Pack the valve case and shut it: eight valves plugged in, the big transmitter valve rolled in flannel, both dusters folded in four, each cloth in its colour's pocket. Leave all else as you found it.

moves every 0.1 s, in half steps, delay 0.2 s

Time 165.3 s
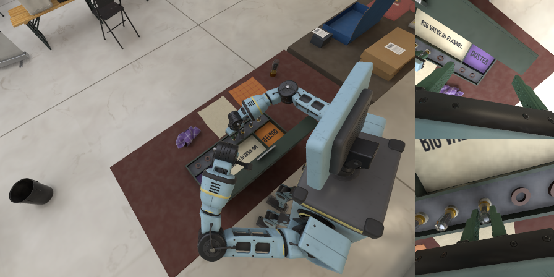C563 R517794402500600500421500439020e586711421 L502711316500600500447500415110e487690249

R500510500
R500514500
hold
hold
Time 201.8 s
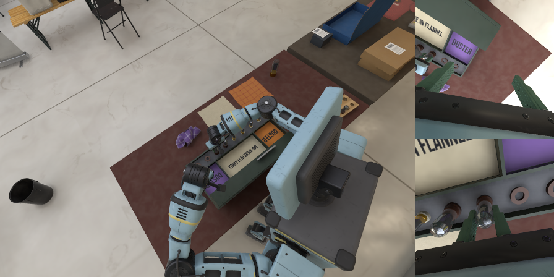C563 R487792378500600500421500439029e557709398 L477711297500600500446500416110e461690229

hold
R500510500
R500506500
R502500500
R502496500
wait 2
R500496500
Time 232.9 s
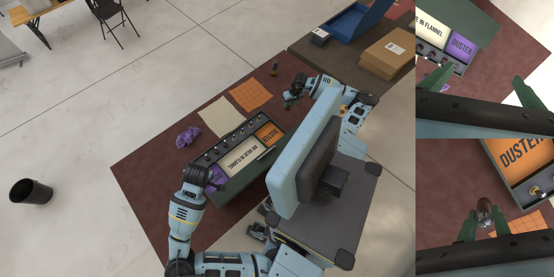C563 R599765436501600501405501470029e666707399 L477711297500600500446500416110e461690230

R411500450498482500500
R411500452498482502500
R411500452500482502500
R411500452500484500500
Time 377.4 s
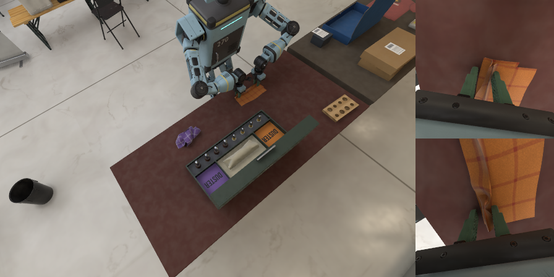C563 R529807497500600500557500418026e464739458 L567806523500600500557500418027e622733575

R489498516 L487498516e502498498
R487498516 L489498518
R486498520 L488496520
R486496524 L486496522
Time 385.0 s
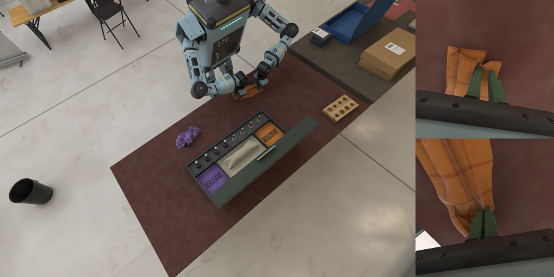C563 R532807492499600502542502409003e464740458 L571807511499600502549502413014e619732568

hold
hold
R496510497500500502500
hold
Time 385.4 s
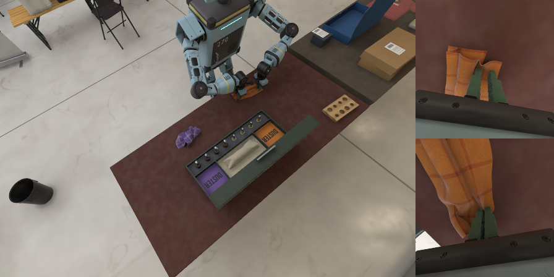C563 R532807492500600502542502409003e464740458 L571807511499600502549502413014e619732568

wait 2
R496508497500500502497 L504506501500500500492
R496506497 L504504501
hold
L502504500502498500497
hold
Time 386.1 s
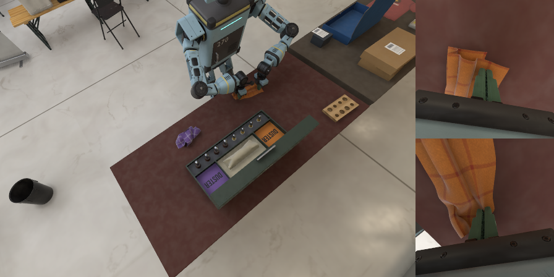C563 R532807492499600502542502409002e464740458 L571807511499600502549502413001e619732568

L502504498500500500500
hold
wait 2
L502498500
L502492500
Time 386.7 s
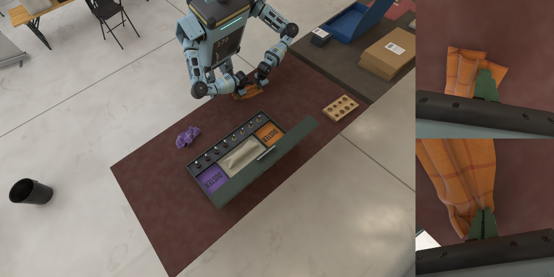C563 R532807492499600502542502409002e464740458 L571807511499600502549503413000e619732568

L500488498
L498488498500500500515
L499492496500504500500
L497498493500510500526
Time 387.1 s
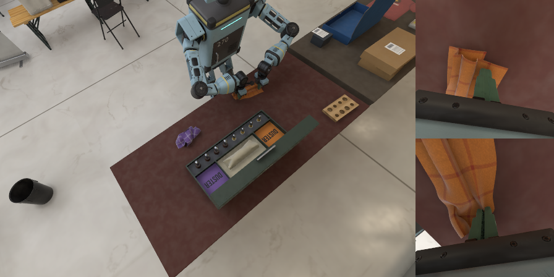C563 R532807492499600502542502409002e464740458 L572806511499600502549502413000e619732568

L497500491500512500500
L497502491498510500515
L497502491498510498500
L497500491500510498500
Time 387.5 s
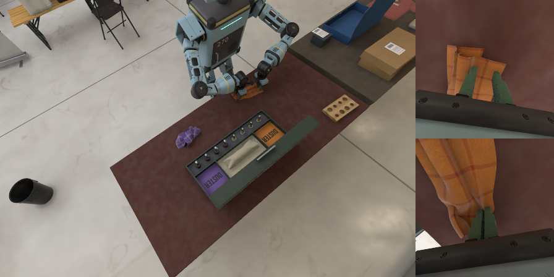C563 R532807492499600502542502409002e464740458 L571805509499600502543502410036e619731567

L499500494500506500500
hold
hold
hold
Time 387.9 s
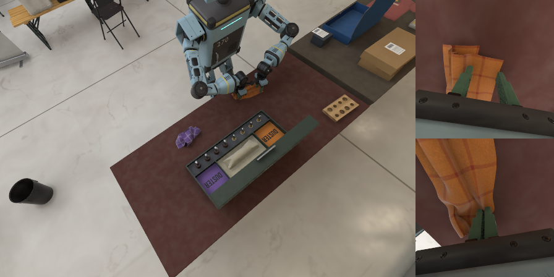C563 R532807492499600502542502409002e464740458 L571805508500600501538501408044e618731565

hold
L500508498
L500514498e496500497
L500516500
L500512500
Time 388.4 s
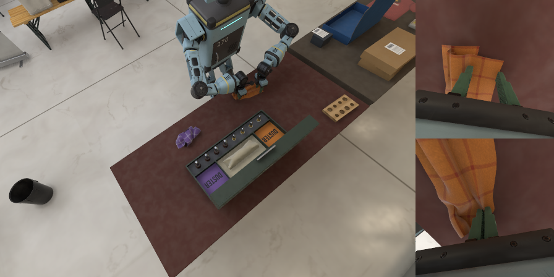C563 R532807492499600502542502409002e464740458 L571806508500600501538501408044e618731565

L500510502
L500508502
hold
L500508502500500500496
hold
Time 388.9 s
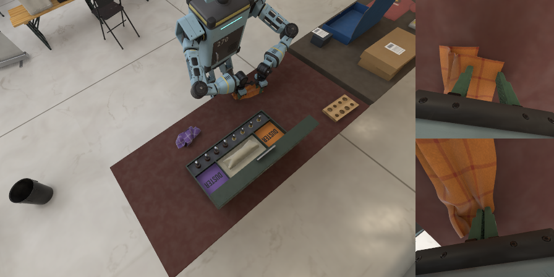C563 R532807492499600502542502409002e464740458 L571807508500600501539501408044e617731565

hold
hold
L502508500500500500496
hold
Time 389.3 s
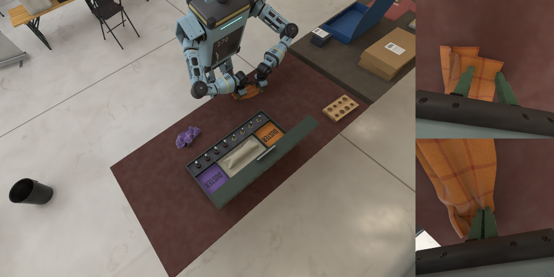C563 R532807492499600502542502409002e464740458 L571807508500600501538501408040e617731565

L502508498500500500495
hold
L502508500498500500496
hold
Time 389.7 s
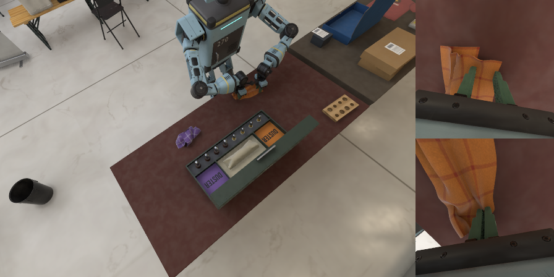C563 R532807492499600502542502409002e464740458 L571807508499600502538502408033e617731565

L502508500500500498495
hold
L502508498498500500495
hold
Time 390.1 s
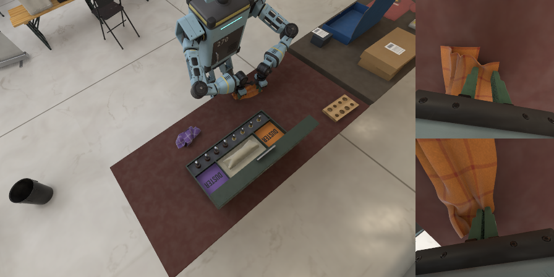C563 R532807492499600502542502409002e464740458 L571807508500600502538502408025e617731565

L502508498500500500495
hold
L502508498500500500496
hold
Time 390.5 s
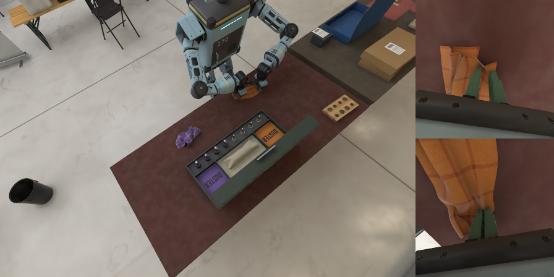C563 R532807492499600502542502409002e464740458 L571807508499600502538502407016e617731565

L502508500500498500497
hold
L502508502500500498497
hold
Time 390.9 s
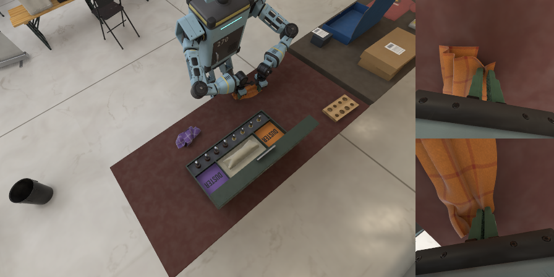C563 R532807492499600502542502409002e464740458 L571808508499600501538502408009e617731565

L500508502500500500506
hold
hold
hold
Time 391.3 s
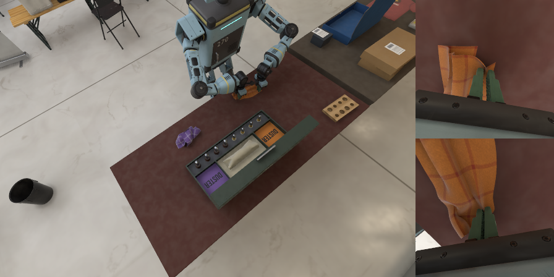C563 R532807492499600502542502409002e464740458 L571808508500600501538501408008e617731565

L501508504502500500497
hold
hold
L502508502500500498504
L502508502500500498495
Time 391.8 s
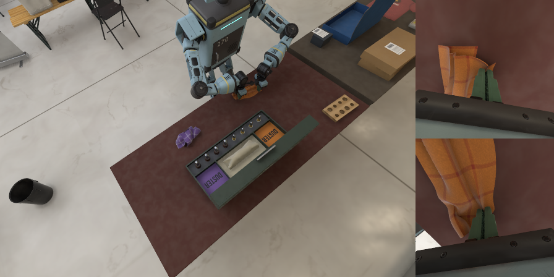C563 R532807492499600502542502409002e464740458 L571808508499600501538501408003e618731565

L502508502502500500500
hold
hold
hold
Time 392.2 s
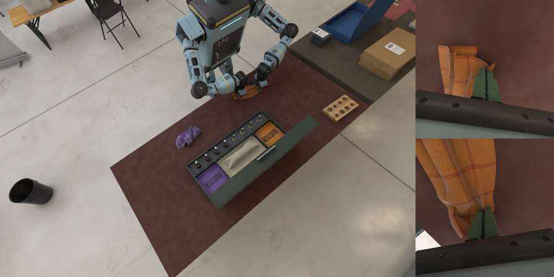C563 R532807492499600502542502409002e464740458 L571808508499600501538501408002e617731565

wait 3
R497494495 L500496502
R497482495 L497484504
R501462496 L498464502
R501448496 L498452502
R503442496500498500500 L500444502500496500500
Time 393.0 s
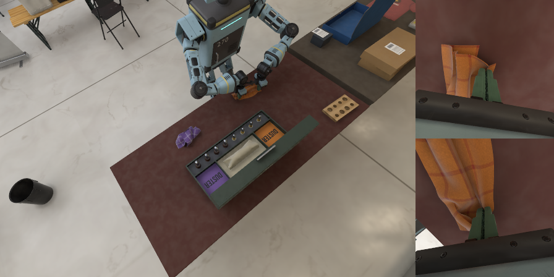C563 R532805491499600502542502409002e464739457 L570805508500600501538501408002e618731565

R503440494500494500500 L500442502500492500500
R506436489498490500500 L502438502500488500500
R509436485498488500500 L504436503500486500500e513464498
R511436484498488500500 L506434503500484498500
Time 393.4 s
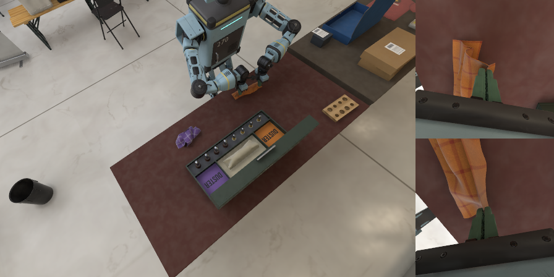C563 R533792490500600501545502411002e464734455 L570792508500600501542501409002e620726565

R511436482500488500500 L508434503500484498500
R514436480500490500500 L508434501500488500500
R516438478500492500500 L509436497500490500500
R516438476500492500500 L512436492502492500500
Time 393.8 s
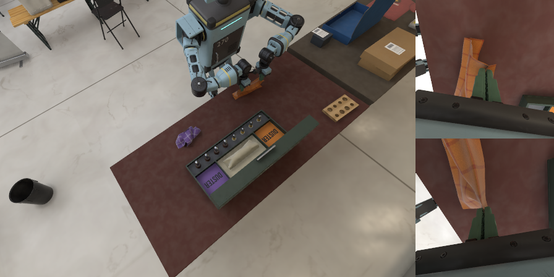C563 R535777486500600501553500415002e466726452 L571778509500600500552500414002e623718566

R517438473500494502500 L515438486502492500500
R519442471500494502500 L517440483500494500500
R521442471498494500500 L522440479500494498500
R522442469498494500500 L525442476502494498500
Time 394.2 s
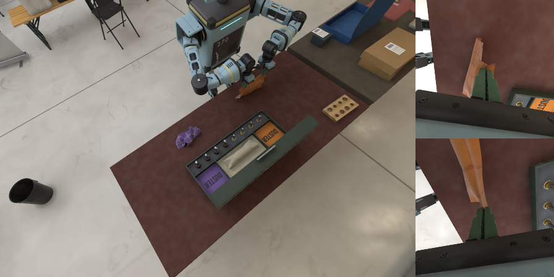C563 R539764481500600501557501418002e468719450 L574764507500600500557500418002e624711565

R522446467 L525446474502494500500
R519458473500496500500e514466498 L522458479500496498500
R514470480e509464497 L517472485500496498500
R506486489e504476499 L510486492
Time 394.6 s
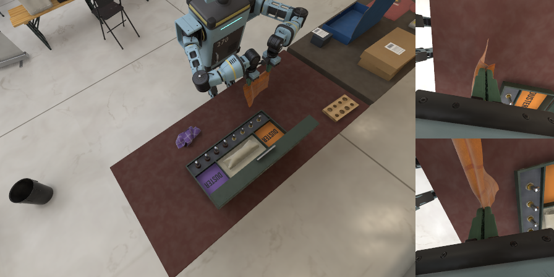C563 R544751475500600500560500420002e472712449 L579751501499600500560501420002e624705564

hold
hold
R498502498
R498502498500500502500
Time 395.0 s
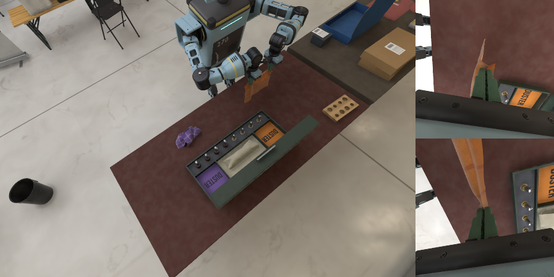C563 R546748473501600500561500421002e473707449 L580748500500600500561500421002e624702563

hold
hold
hold
hold
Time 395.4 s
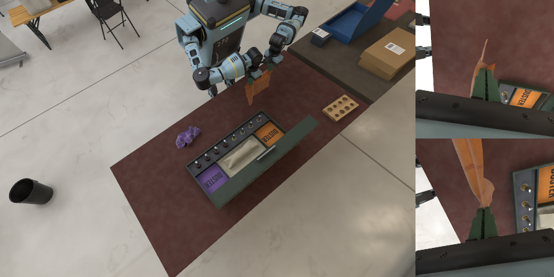C563 R546748473500600500561500421002e473706449 L580748500500600500561500421002e624702563

hold
hold
hold
hold
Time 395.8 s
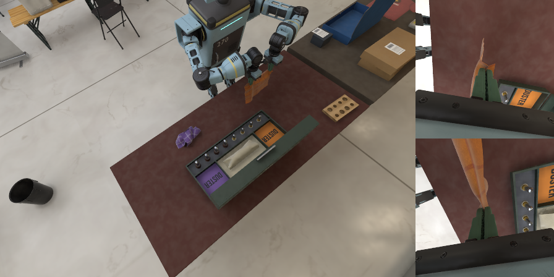C563 R546748473500600500561500421002e473706449 L580748500500600500561500421002e624702563

hold
hold
hold
hold
